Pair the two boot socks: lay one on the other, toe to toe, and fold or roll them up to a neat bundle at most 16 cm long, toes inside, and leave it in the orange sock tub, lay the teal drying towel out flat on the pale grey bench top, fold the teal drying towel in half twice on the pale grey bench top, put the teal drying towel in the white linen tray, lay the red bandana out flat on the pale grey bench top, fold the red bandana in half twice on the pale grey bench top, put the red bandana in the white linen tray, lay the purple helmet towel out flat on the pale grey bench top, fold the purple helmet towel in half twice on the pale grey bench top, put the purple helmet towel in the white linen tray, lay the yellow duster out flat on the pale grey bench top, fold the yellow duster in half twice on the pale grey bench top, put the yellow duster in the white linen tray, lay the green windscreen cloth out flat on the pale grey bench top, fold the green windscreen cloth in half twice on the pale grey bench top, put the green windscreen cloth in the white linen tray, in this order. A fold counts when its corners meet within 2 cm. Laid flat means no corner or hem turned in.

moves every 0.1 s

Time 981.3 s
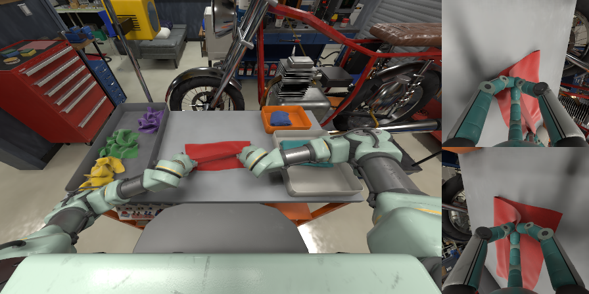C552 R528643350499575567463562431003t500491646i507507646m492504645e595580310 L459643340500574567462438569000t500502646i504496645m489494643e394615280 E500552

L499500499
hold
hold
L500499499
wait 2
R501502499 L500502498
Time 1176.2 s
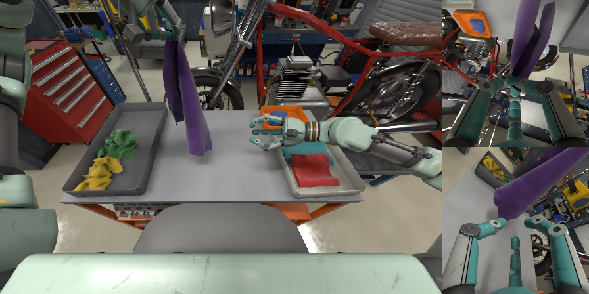C552 R527593336409531529520471593037t500474646i523513647m477513647e632572272 L469528354523577560422551465000t500505644i507496646m491494647e401526313 E500552

hold
L498498498501500500500
hold
hold
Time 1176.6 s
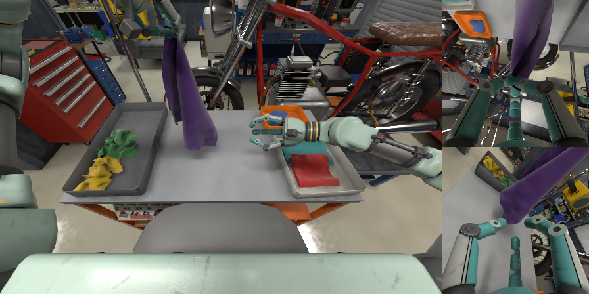C552 R527593336409531529520471593037t500474646i523513647m477513647e632572272 L469526354523577560420550467000t500505644i507496646m491494647e402526312 E500552

hold
hold
hold
L499499499
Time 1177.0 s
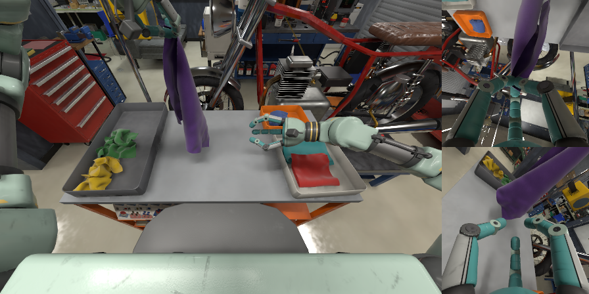C552 R526593336409531529520471593037t500474646i523513647m477513647e632572272 L469526354523576560420551467000t500505644i507496646m491494647e401526312 E500552

hold
hold
hold
hold
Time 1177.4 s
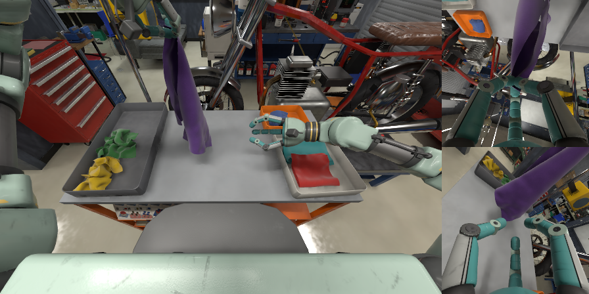C552 R526593336409531529520471593037t500474646i523513647m477513647e632572272 L469526354523576560420551467000t500505644i507496646m491494647e401526312 E500552

hold
hold
hold
hold
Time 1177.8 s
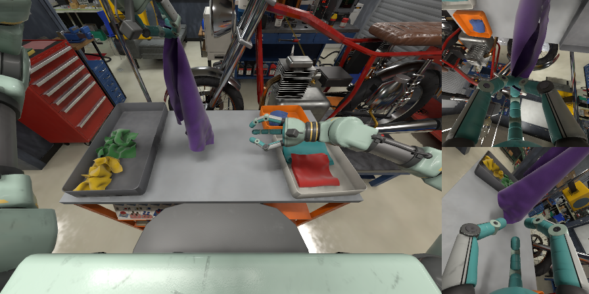C552 R526593336409531529520471593037t500474646i523513647m477513647e632572272 L469526354523576560420551467000t500505644i507496646m491494647e401526312 E500552

hold
hold
hold
hold
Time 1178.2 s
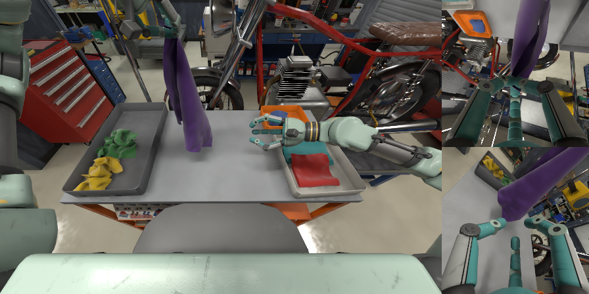C552 R527593336409531529520471593037t500474646i523513647m477513647e632572272 L469526354523576560420551467000t500505644i507496646m491494647e401526312 E500552

hold
hold
hold
hold
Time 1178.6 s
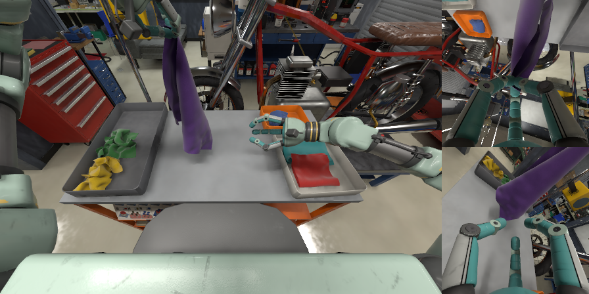C552 R527593336409531529520471593037t500474646i523513647m477513647e632572272 L469526354523576560420551467000t500505644i507496646m491494647e401526312 E500552

hold
hold
hold
hold
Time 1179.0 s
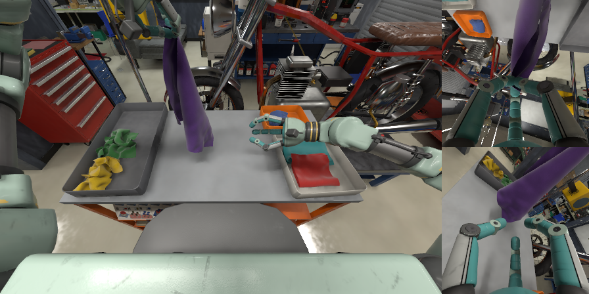C552 R526593336409531529520471593037t500474646i523513647m477513647e632572272 L469526354523576560420551467000t500505644i507496646m491494647e401526312 E500552

hold
hold
hold
hold
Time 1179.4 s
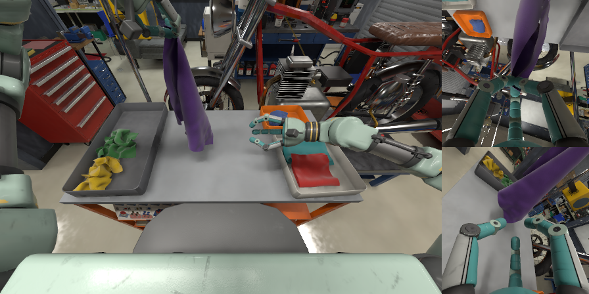C552 R526593336409531529520471593037t500474646i523513647m477513647e632572272 L469526354523576560420551467000t500505644i507496646m491494647e401526312 E500552

hold
hold
hold
hold
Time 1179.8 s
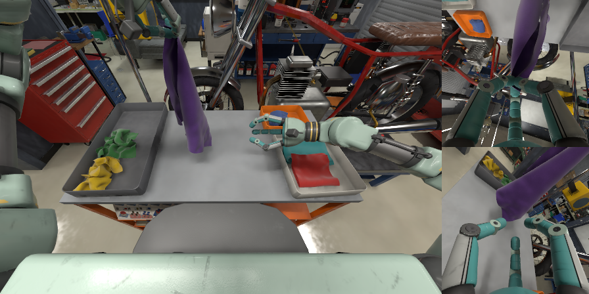C552 R526593336409531529520471593037t500474646i523513647m477513647e632572272 L469526354523576560420551467000t500505644i507496646m491494647e401526312 E500552

hold
hold
hold
hold
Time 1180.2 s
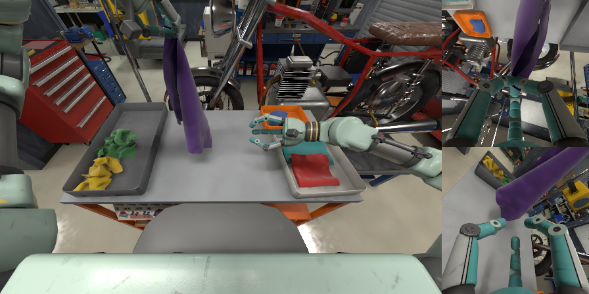C552 R526593336409531529520471593037t500474646i523513647m477513647e632572272 L469526354523576560420551467000t500505644i507496646m491494647e401526312 E500552

hold
hold
hold
hold
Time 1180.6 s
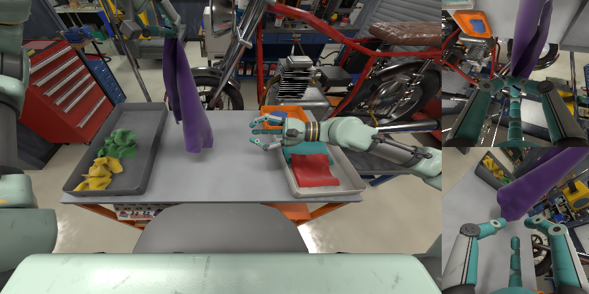C552 R526593336409531529520471593037t500474646i523513647m477513647e632572272 L469526354523576560420551467000t500505644i507496646m491494647e401526312 E500552

R498498499499500500500 L499499498499498498500
R497498499499500501500 L499499499499495496500
R495498500498500502500 L499498499498491494500
R493497500498500503500 L499498500497488493500
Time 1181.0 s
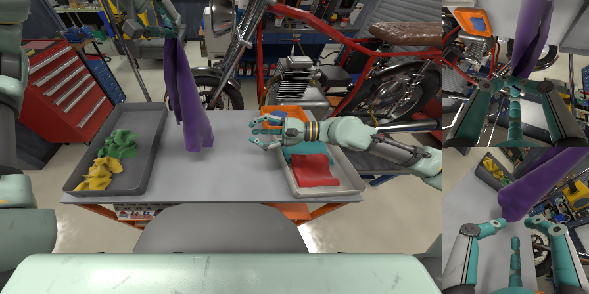C552 R526593336409530529520472594037t500474646i523513647m477513647e632572273 L469526354523576560424553463000t500505644i507496646m491494647e401525312 E500552

R492497500498500503500 L499499500497487492500
R492497500498500503500 L499499500497486491500
R492498501497500502500 L499499500497486491500
R492498501497501502500 L499498500497485490500
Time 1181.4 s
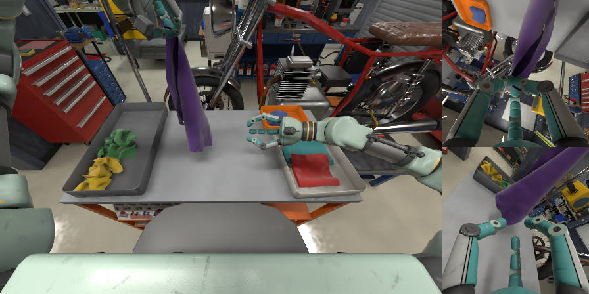C552 R524592337408528528521475594037t500474646i523513647m477513647e631573274 L469526354521576561435558450000t500505644i507496646m491494647e401523311 E500552

R492497501497501503500 L499499500497485490500
R492497500497501503500 L499499501497485490500e502498500
R492498500497500503500 L499499500497486491500e502498501
R492498499497500503500 L499498500497486491500
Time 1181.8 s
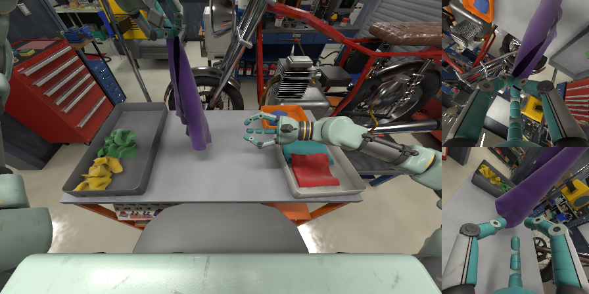C552 R521592338408526528523479595037t500474646i523513647m477513647e630574276 L469526355519577561451562438000t500505644i507496646m491494647e401521310 E500552

R492498500497500503500 L499499500496486491500
R492498500497500503500 L499499501496486491500
R492497501 L499499501496486491500
R492497501498500503500 L499498500497485491500
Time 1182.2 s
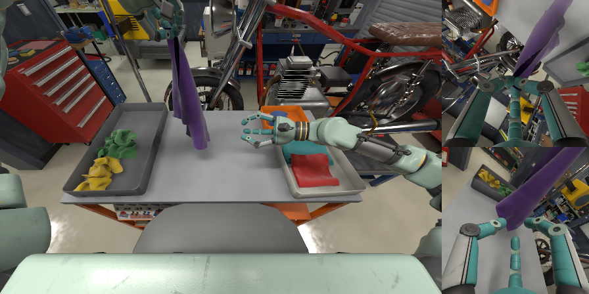C552 R519592338407524527523483596037t500474646i523513647m477513647e628576278 L468527356517578561468563429000t500505644i507496646m491494647e401519309 E500552

R492497501498500503500 L499498500498485491500
R492497500497501503500 L499498500498485491500
R492497500497501503500 L500498500498485491500
R492497500497501503500 L500499500498485491500
